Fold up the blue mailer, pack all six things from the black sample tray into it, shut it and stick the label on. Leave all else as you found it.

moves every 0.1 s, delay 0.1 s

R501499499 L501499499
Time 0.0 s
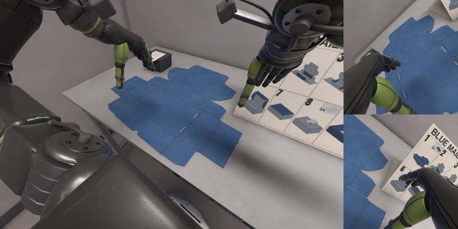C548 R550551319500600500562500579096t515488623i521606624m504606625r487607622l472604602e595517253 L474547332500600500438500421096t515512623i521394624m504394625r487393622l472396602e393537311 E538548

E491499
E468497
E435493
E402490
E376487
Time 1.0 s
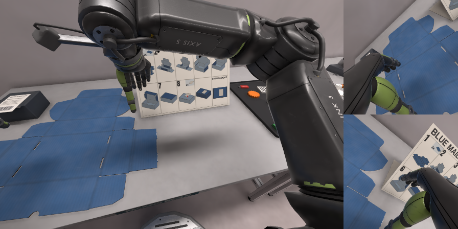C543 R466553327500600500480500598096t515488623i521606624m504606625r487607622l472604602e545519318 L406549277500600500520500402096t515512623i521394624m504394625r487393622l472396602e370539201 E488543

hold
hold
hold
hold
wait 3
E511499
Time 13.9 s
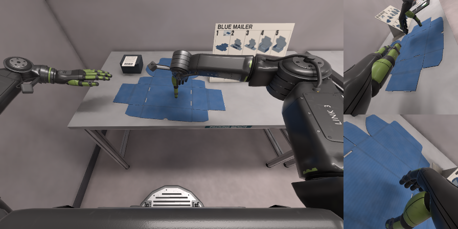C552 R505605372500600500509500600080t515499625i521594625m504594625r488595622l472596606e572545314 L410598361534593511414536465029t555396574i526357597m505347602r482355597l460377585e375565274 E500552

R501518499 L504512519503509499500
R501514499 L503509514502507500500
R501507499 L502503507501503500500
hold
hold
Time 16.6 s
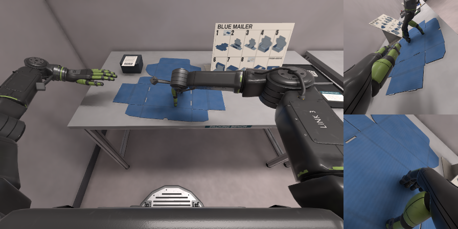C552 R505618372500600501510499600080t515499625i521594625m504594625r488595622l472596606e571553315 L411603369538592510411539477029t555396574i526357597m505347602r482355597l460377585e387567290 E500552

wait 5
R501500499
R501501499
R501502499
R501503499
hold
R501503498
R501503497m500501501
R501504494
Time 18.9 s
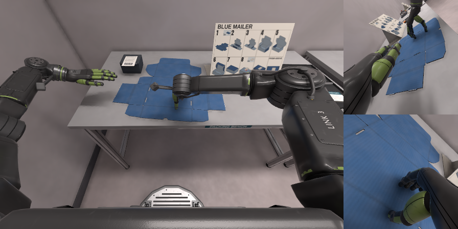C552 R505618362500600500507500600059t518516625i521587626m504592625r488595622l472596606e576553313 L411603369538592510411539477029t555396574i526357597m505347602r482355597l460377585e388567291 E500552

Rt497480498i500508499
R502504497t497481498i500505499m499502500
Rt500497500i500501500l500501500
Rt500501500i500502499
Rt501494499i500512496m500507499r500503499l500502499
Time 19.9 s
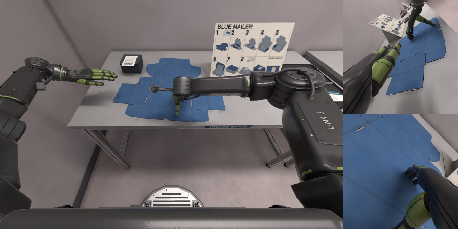C552 R506619361500600500507500600096t516469613i521624612m504623614r488617614l471611598e576553313 L411603369538592510411539477029t555396574i526357597m505347602r482355597l460377585e387567290 E500552

Rt500499498
Ri500501499l499503496
R499499502
R496499506
R494498510
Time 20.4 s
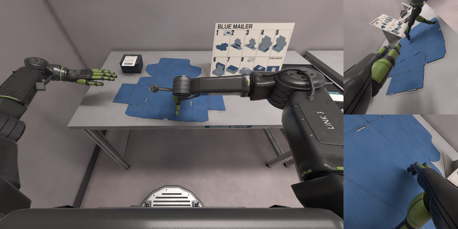C552 R505619362500600499507501600096t515464607i521630607m504631608r487631605l470624585e576553313 L411603369538592510411539477029t555396574i526357597m505347602r482355597l460377585e387567290 E500552

R492498514
R492498517501501501500
R492498518
R493498519501501500500
R492499520501501500500
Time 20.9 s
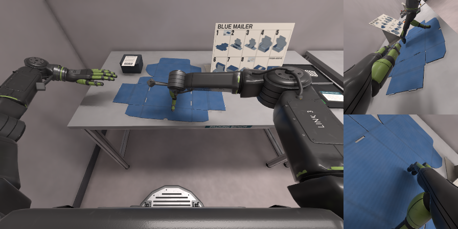C552 R501619370500600500508500600096t515464607i521630607m504631608r487631605l470624585e569554315 L411603369538592510411539477029t555396574i526357597m505347602r482355597l460377585e387567290 E500552

R492501519501501500500
R494503518
R496504515
R498504510
R499503505
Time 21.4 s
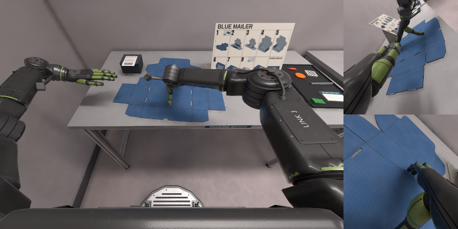C552 R497620380500600500509500600096t515464607i521630607m504631608r487631605l470624585e560556316 L411603369538592510411539477029t555396574i526357597m505347602r482355597l460377585e388567290 E500552

hold
hold
hold
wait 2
R501500499
R501502499
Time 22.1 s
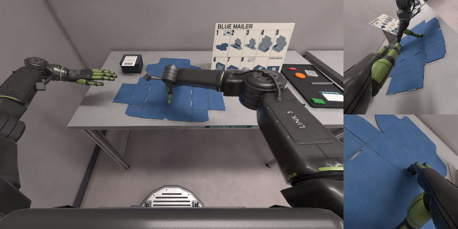C552 R497621382500600501509499600096t515464607i521630607m504631608r487631605l470624585e559556316 L411603369538592510411539477029t555396574i526357597m505347602r482355597l460377585e387567290 E500552

R501503499
R501502499
R501502499
R501502499
R501503499
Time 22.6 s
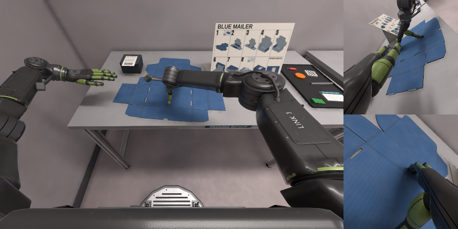C552 R497623382500600501509499600096t515464606i521630607m504631608r487631605l470624585e559557316 L411603369538592510411539477029t555396574i526357597m505347602r482355597l460377585e387567290 E500552

Rm500499501
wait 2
R501502498
R501502496
R502502493
R502502489m500497502
R502502486t499500500
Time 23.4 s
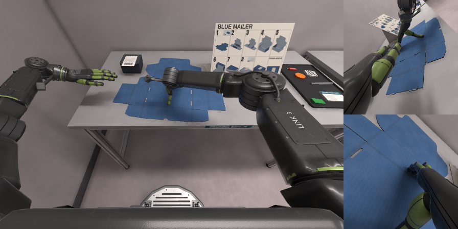C552 R497623381500600501509499600096t515464606i521630607m504632607r487631605l470624585e560557316 L411603369538592510411539477029t555396574i526357597m505347602r482355597l460377585e388567290 E500552

R502503485499499500500
R502503485m499496502
R502503485
R503503486499499500500m500495503
R503503489m500495503
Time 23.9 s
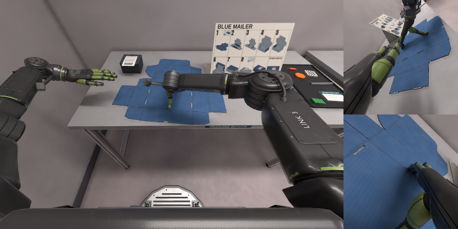C552 R497623375500600501508499600096t515463606i521630607m504632607r487631605l470624585e563557316 L411603369538592510411539477029t555396574i526357597m505347602r482355597l460377585e387567290 E500552

R502503491m500495503
Rm500495503
Rm500494503
hold
Rt500501500
Rt500501500i504499503m500510495r497497505l491501498
Rt500500501i505507495m500512492r496501502
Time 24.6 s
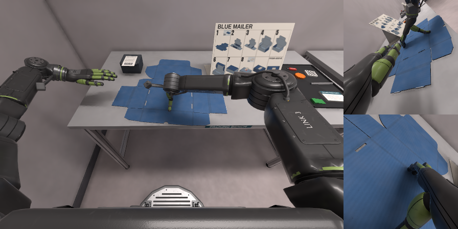C552 R497623372500600501507499600096t515463605i521630607m504632607r487631605l469624585e564556316 L411603369538592510411539477029t555396574i526357597m505347602r482355597l460377585e388567290 E500552

Ri507510492m501508497r497503500
Ri509513487m501504500r496506497l498502497
R502502498500500500500t500501500i502507494m501500503r496506496
Ri498503498m500502502r496506495
Rm500503500r499506496
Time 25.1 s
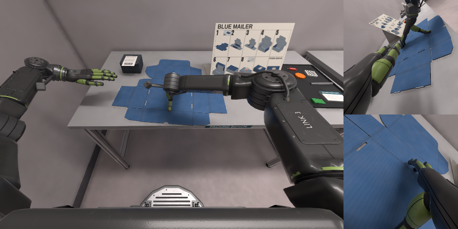C552 R497623372500600500507500600096t515463606i531643596m505641604r482636604l462623585e565556315 L411603369538592510411539477029t555396574i526357597m505347602r482355597l460377585e388567290 E500552

Rm499503500r501504497
Rm499504499r502503498
Rm499504498r502503497
Rm500505497
Rm500506496
hold
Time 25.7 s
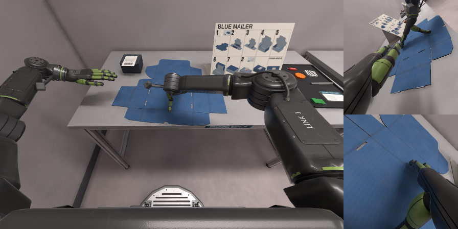C552 R497623372500600500507500600096t515463605i527643597m504651601r483645597l462624585e565556315 L411603369538592510411539477029t555396574i526357597m505347602r482355597l460377585e387567290 E500552

R501498499500500500500m500502498
R500495499
R500493501502500500500
R499493506501501500500m500500501
R499494513m501500503
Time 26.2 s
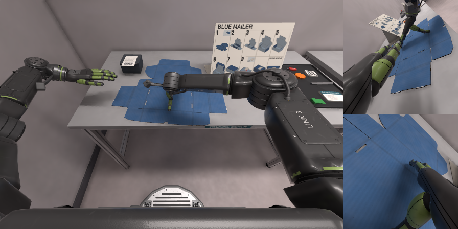C552 R497622372500600500508500600096t515464606i527643597m504653599r483645597l462624584e564556315 L411603369538592510411539477029t555396574i526357597m505347602r482355597l460377585e387567290 E500552

R499496518m501498504
R501498520499500500500m500500502
R502498520
R502498519
R502501517500500500500
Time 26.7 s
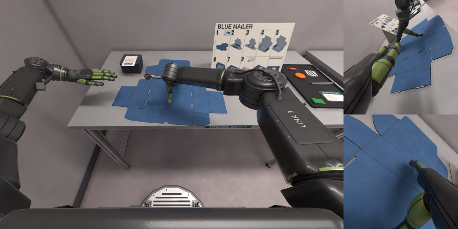C552 R497620383500600498508502600096t515464606i527643597m504654602r483645597l462624584e559556316 L411603369538592510411539477029t555396574i526357597m505347602r482355597l460377585e387567290 E500552

R501503514
R501504510
R501504507
hold
hold
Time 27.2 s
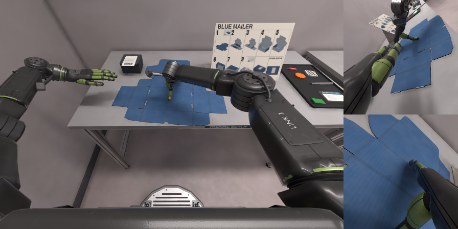C552 R497623389500600498508502600096t515464606i527643597m504654602r483645597l462624584e553558316 L411603369538592510411539477029t555396574i526357597m505347602r482355597l460377585e387567290 E500552

R501499499
R501499499
hold
hold
R500499498
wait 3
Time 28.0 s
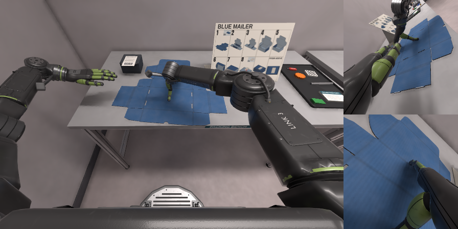C552 R497623389500600498508502600096t515464606i527643597m504654602r483645597l462624584e553558316 L411603369538592510411539477029t555396574i526357597m505347602r482355597l460377585e387567290 E500552

hold
R501500499
R501502499
R501502498
R501502498
Rm501499500
R501502498m501500499
Rm502500499
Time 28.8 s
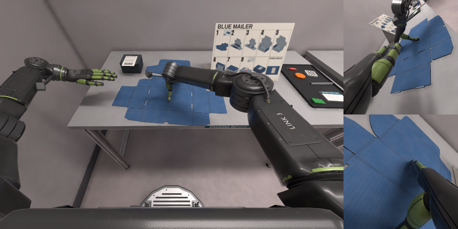C552 R497624389500600498508502600096t515463605i527643597m504654601r483645597l462624584e553559316 L411603369538592510411539477029t555396574i526357597m505347602r482355597l460377585e387567290 E500552

Rt500500501m502499501
Rm501498503
Rm500497504
R501502497m499497505
R501502494500500500500m498497505
R502502490499499500500
R502502486m498495505
